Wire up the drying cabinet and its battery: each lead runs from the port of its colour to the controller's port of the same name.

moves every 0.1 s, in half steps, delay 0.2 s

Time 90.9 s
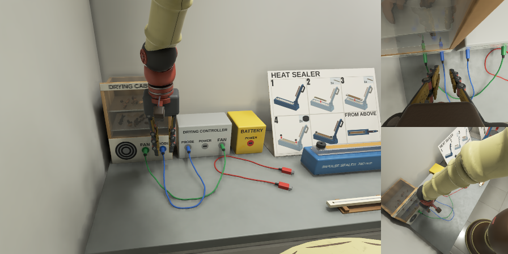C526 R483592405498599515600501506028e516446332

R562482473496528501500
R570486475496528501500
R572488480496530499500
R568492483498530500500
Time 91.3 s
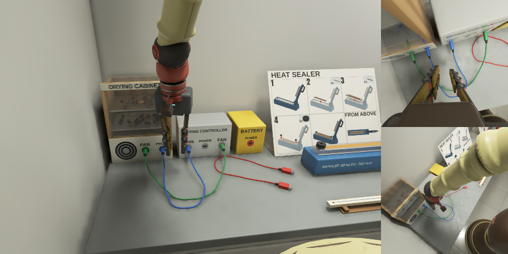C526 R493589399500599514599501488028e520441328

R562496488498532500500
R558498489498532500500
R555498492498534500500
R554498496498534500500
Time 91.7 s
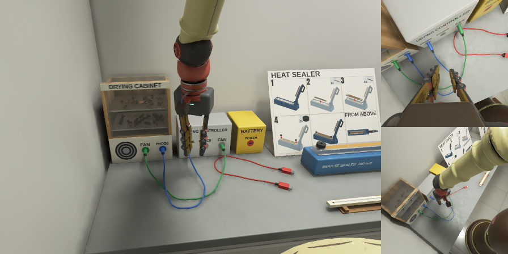C526 R507588397503599512594501467028e527438326

R554498498500536500500
R553496500500536500500
R554496498500536500500
R554496498500536502500
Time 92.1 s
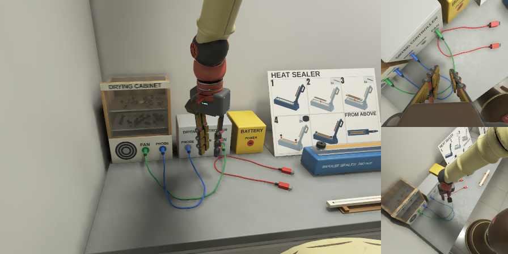C526 R517589396505599510583501445028e531438327

R551498500500536502500
R549498501498536500500
R549498503498538500500
R548498505500538500500
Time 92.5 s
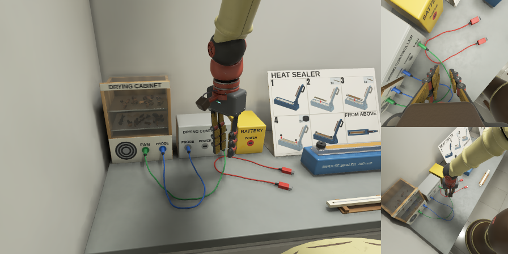C526 R527589396506600508566502425028e536438327

R550500506500536500500
R548500505500536502500
R548500505500536502500
R548498507500536500500
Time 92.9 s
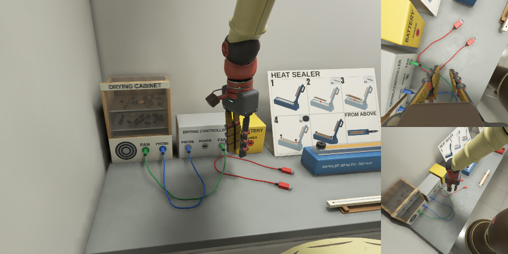C526 R537589398507600505545501411028e541438329

R548500505500534500500
R546500505500534500500
R546502505498534500500
R546500507500534500500
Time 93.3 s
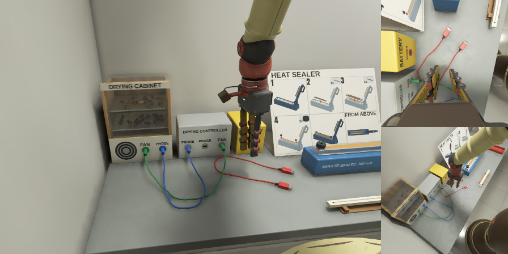C526 R546590399507600503521501402028e545439331

R546500507500532500500
R546500505500530502500
R544502506500530502500
R546504507500530500500
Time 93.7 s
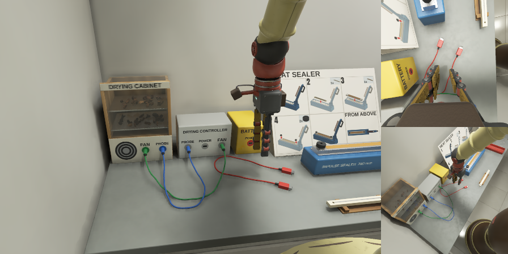C526 R555590401507600500497501400028e550441333

R546508507500528498500
R548514507500526498500
R547522509500524500500
R541528510500522500500
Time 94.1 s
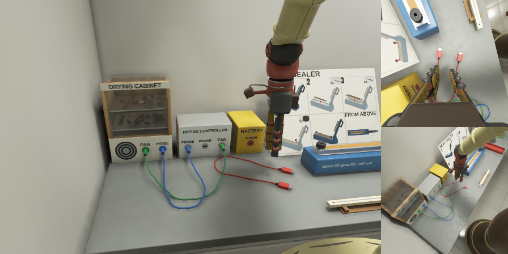C526 R564592403507600499477500403028e555443335

R534532504500520500500
R522530501500516498500
R513528497500512498500
R505528497
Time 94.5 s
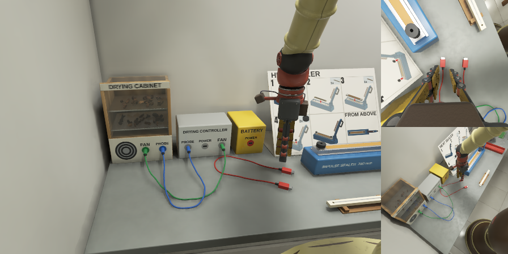C526 R572599405506600497462499407028e560448340

R503528497502502500500
R500518498
hold
hold
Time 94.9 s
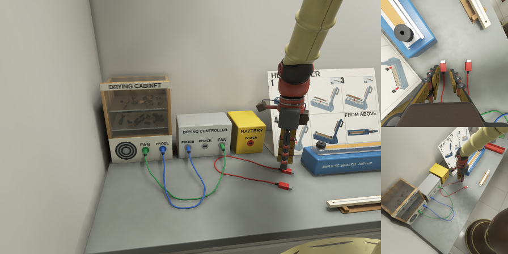C526 R573605405506600497458500409028e561453343

hold
hold
hold
R498498500
hold
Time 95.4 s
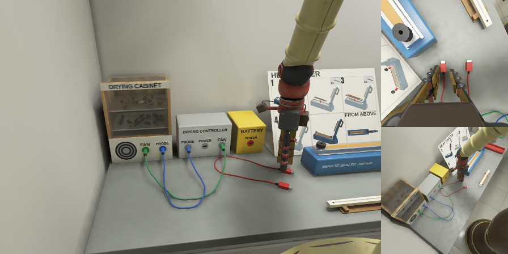C526 R573605405506600497458500409028e561453343

hold
R499496498
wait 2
R500498498
hold
R500500500
R500502502500502498500
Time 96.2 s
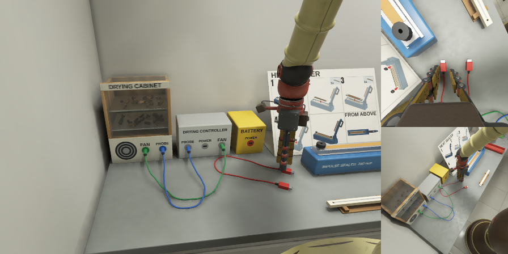C526 R573605405506600497458500409028e561453343

R500504502
R498504501
R500504500
R500504500
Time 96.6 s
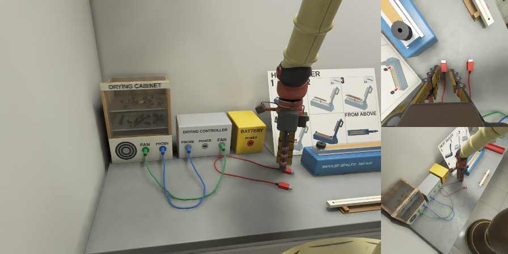C526 R573606405507600497458500409028e561454344

R500504498
R500504500
R500504498
R500504498
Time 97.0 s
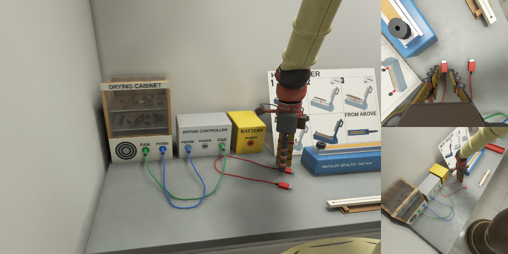C526 R573608406507600497458500409028e561455345

R499504498
R499504498
R499504498
R501504496
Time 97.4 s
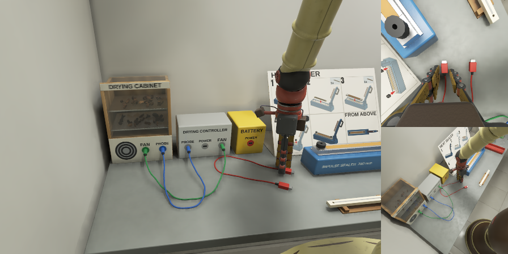C526 R573609406507600497458500409028e561456346

R500496498
hold
hold
hold
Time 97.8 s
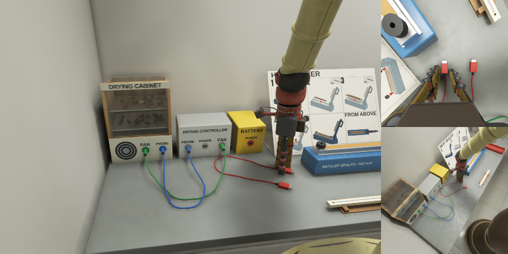C526 R573610406507600498458501409028e561457346

hold
hold
R499496496500500500472
hold
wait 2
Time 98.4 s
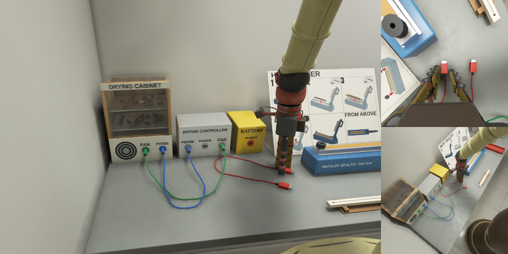C526 R573610406507600497458500409028e561457346

hold
hold
hold
hold
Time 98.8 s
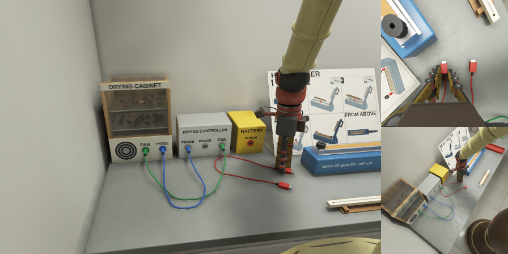C526 R573610406507600497458500409018e561457346

hold
hold
hold
hold
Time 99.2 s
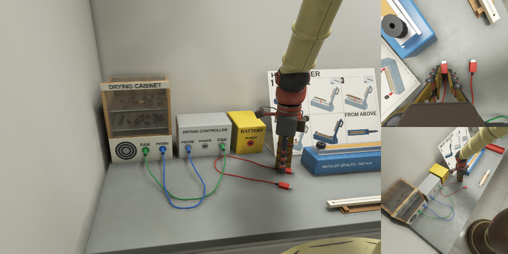C526 R573610406507600497458500409017e561457346

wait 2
R499490498500496500500
R499480496500492500500
R499472496500488500500
R499470494500486500500
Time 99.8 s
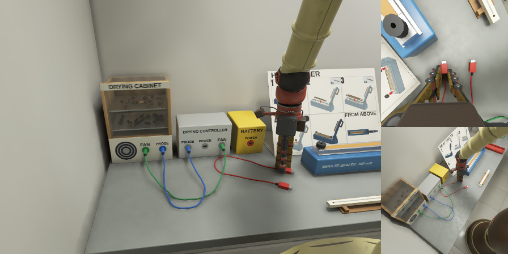C526 R573609406507600497459500409016e561456346

R499468496500484500500
R499470496500482500500
R497474497500478500500
R497480497500476500500
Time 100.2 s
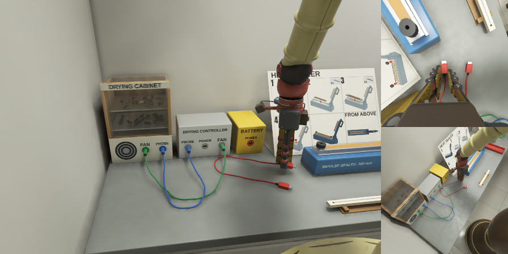C526 R573604405507600498469500405016e561452343

R497484497500476500500
R497486497500474500500
R497484497500470500500
R495484497500470500500
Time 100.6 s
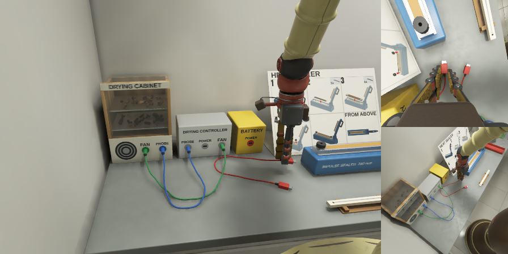C526 R572600405507600499485501401016e560449341

R495484497500468500500
R495488495500468500500
R495488495500466500500
R495488497500466500500
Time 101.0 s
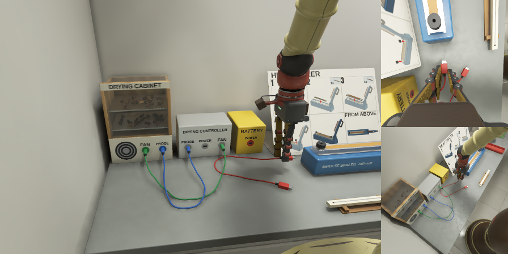C526 R572598404507600501508501400016e559447339

R494488499500464500500
R494492499500464500500
R492494498500464500500
R490496498500464500500
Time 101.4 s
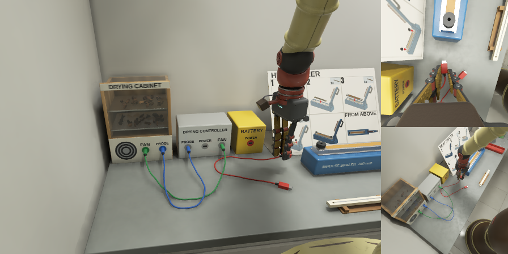C526 R571596404507600503532500405016e559446337

R490496498500464500500
R490498500500462500500
R489498502500462500500
R489498504500462500500
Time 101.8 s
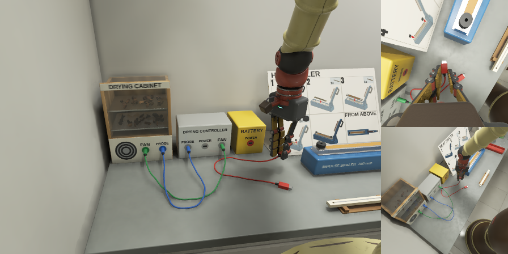C526 R569596404506600504555500416016e558445337

R489498504500464500500
R487498503500464500500
R487500503500464500500
R486500505500464500500
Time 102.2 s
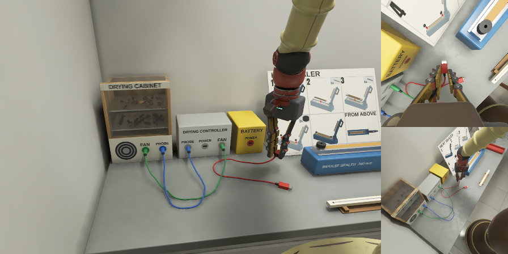C526 R567596405505600506577500437016e557445337

R486500507500464500500
R484500507502464500500
R484500507501466502500
R484500507500466502500
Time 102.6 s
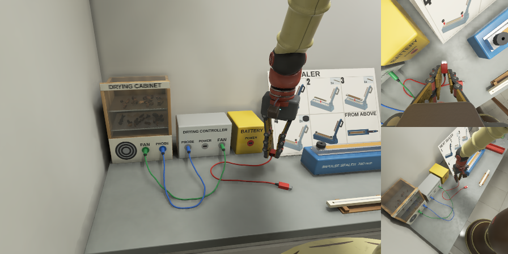C526 R564597407503600506590500456016e556445338

R486500509500468500500
R486502507500470500500
R488502507500470500500
R488500507500472500500
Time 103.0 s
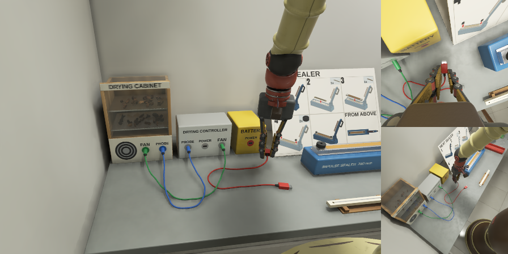C526 R561598409501600507597500478016e555446339

R489500510502476500500
R489500514502480500500
R490502518500482500500
R488502524500484500500
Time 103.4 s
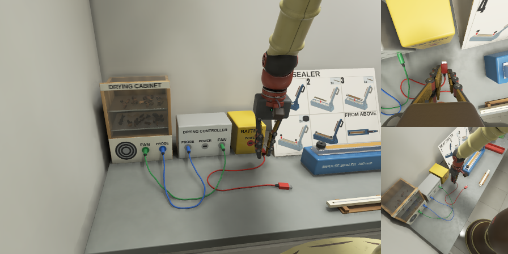C526 R559599411500600507600500496016e555447340

R488502524500486500500
R491500522502488500500
R491500520502488500500
R492500517500490500500
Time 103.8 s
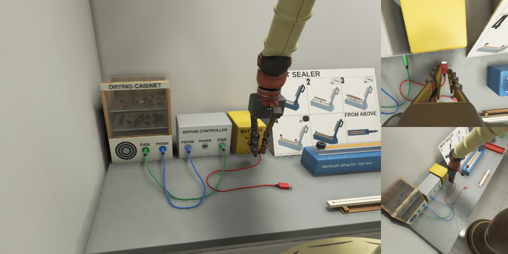C526 R556600417499600507600500508016e553450343

R495498511500494500500
hold
hold
R501498496
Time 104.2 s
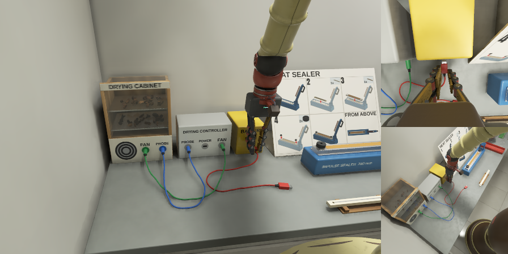C526 R555600420499600507599500513016e553452345

hold
hold
hold
hold
hold
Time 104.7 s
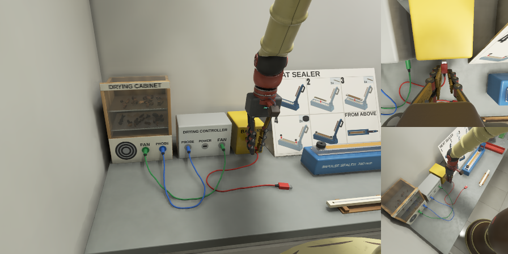C526 R555600420499600507599500513016e553452345

R502498499
hold
R502498500
R500496500
R500496500
R500496502
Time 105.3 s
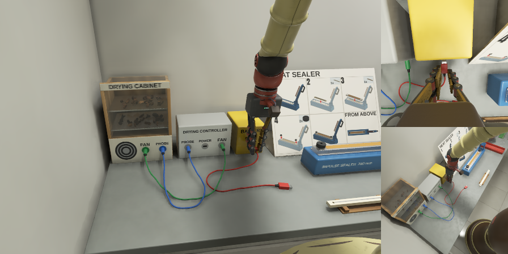C526 R555601420499600507599500513016e553452345

R501496502
R501496502
R501496502
R501494502
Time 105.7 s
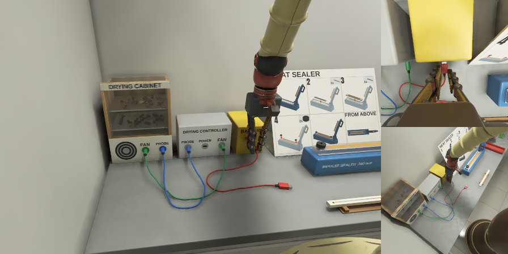C526 R555600421499600507599500513016e553452346

R500494502
R500496502
R500498502
R501498502
